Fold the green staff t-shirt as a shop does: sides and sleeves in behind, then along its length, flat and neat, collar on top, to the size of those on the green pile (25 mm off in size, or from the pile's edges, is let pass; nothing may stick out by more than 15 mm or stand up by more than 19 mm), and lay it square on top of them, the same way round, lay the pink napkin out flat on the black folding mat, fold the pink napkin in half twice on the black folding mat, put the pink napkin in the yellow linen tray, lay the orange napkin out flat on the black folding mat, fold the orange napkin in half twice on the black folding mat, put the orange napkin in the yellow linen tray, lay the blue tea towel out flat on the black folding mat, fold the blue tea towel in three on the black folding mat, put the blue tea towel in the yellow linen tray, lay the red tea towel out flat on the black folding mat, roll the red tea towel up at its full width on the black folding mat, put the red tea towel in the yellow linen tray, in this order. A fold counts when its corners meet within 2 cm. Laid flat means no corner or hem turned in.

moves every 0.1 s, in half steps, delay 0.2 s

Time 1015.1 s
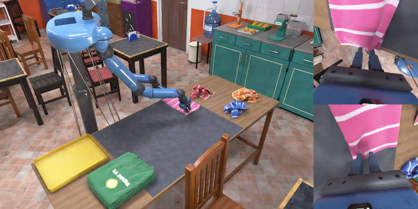C534 R557785653534590527569456558022e459715628 L502786715532590529431543442022e406723715

R482498486 L484496486
R484496486 L484496488
R484496486 L484496488
R486492488 L486492488
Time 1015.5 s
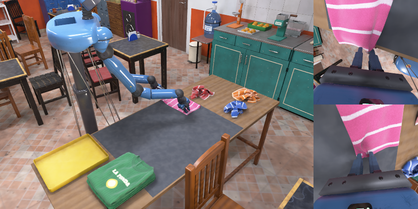C534 R554785650534590527568456558022e455718627 L499786712532590529431543442022e403724715

R484488488 L486486488
R484478488 L484480488
R482460486 L482460486
R482444484 L482442484
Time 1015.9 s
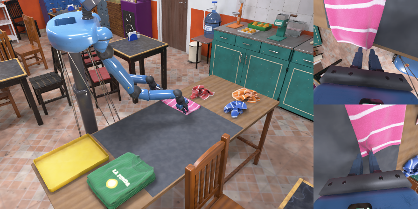C534 R551783647534590527568456558022e451720626 L495784710532590529431543442022e400725715

R482438484 L482438484
R486444488 L484444488
R492466494 L490466494
hold
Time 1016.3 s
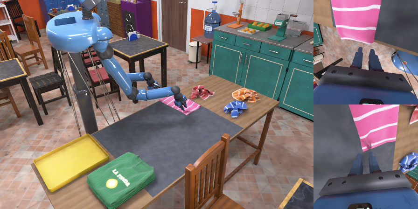C534 R547772644535590527568456558022e447722624 L491773706532590529431543442022e397726714

hold
hold
hold
hold
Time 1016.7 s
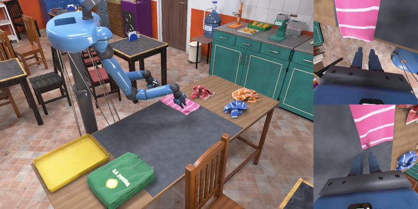C534 R546768643534590527569456558022e446723624 L490769705532590529431543442022e396726714

R500498498
L500498498
R500500498
hold
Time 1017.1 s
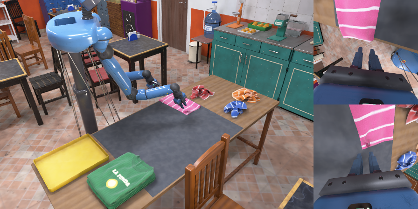C534 R546768643534590527568456558022e446723624 L490769705532590529431543442022e397726714

hold
hold
R508488508500500500493 L510490498494500508513
R518476516502500498487 L524480494486500516526
R530466524 L544472495484500518500
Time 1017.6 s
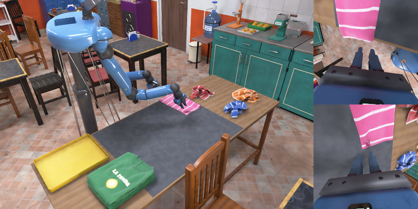C534 R546768643534590527569456558022e446723624 L490768705531591529430542442022e397726714

R537460533502500498478 L558470497484500518538
R541464537502500498500 L564472501484500518500
R545474539502500498500 L562478507484500518540
R549492545 L560494519486500518500
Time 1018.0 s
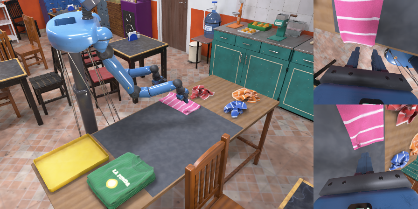C534 R553760649536589529568454558000e452720626 L501762704518597517426525438045e411720713

R553510551 L558508529486500518528
R547518547 L550514529484500518500
R535516535 L538512523486500514500
R518510518 L518506512492500508500
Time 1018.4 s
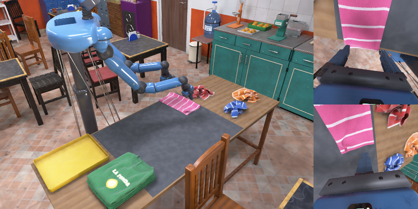C534 R564760659536589529568454557000e463713630 L514762708504600506424507436094e430707715

L504500502
hold
L496498498
L498500500
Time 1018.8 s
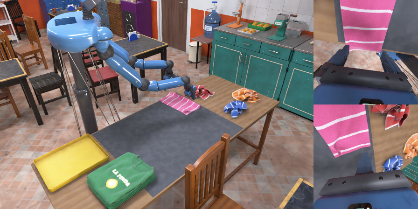C534 R568762663536589529568454557000e468709632 L518764711498600501423499436094e439698717

hold
R504502502 L502502502
L502502502
hold
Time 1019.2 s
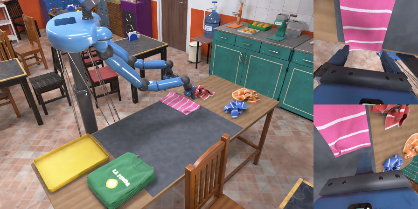C534 R568762662536588529567453557000e467709632 L518764711499600501423500436094e439698717

hold
R500500500
R500510500e500510500 L500508500e500510500
R500524500e498526500 L500524500e500524500
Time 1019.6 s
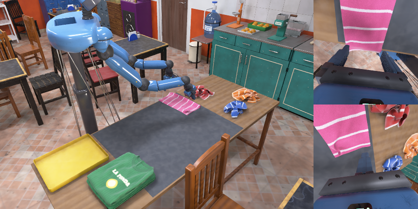C534 R568762663536588529567453557000e468708632 L518764711499600501423500436094e439698717

R500538500e498538500 L500540500e500538500
R500548500e500542500 L500548500e500542500
R500552500e500542500 L500552500e502540500
R500546500e500542500 L500546500e502540500
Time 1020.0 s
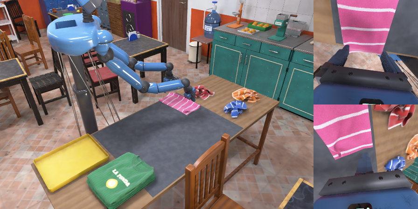C534 R568769663536589529567453557000e468713632 L518771711499600501423500436094e439703717

R500538500e498542500 L498540500e500542500
R500538500e498542500 L500538500e500542500
R500536500e498542500 L500536500e500542500
R500526500e498542500 L500526500e498542500
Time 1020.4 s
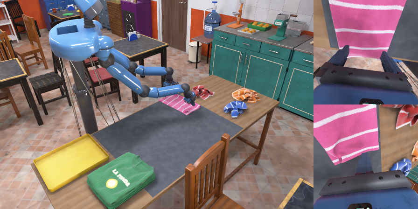C534 R568779663536588529567453557000e468722632 L518781711499600501423500436094e440712717

hold
hold
R498498500
hold
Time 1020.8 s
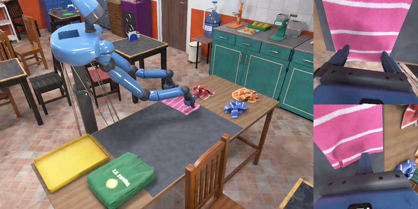C534 R568783663536588529567453557000e468730632 L518785711499600501423500436094e439720717

hold
R500508500 L500506498498500500500
R498516500 L502512494
R498520500502500500500 L502518494500500498500
